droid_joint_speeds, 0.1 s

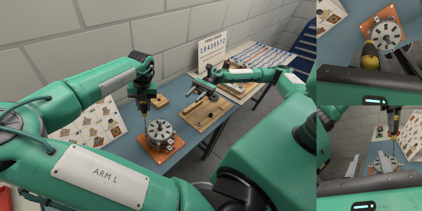R joints 67 58 -75 121 -20 41 96, 435 -63 238, -21 98 -6, 98 21 0, 42. L joints 123 40 -111 113 -66 83 30, 505 161 243, -1 1 -100, -60 -80 0, 31. Torso joints 636. Base. Camera 112 369 700, 57 -41 -71, -58 -82 1

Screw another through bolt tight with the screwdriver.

[-0.05, 0.00, -0.01, -0.01, -0.01, 0.00, -0.05, 0.61, 0.25, -0.08, -0.37, 0.04, 0.13, -0.28, 2.07, 1.00, 0.024, 0.000, 0.000, 0.00]
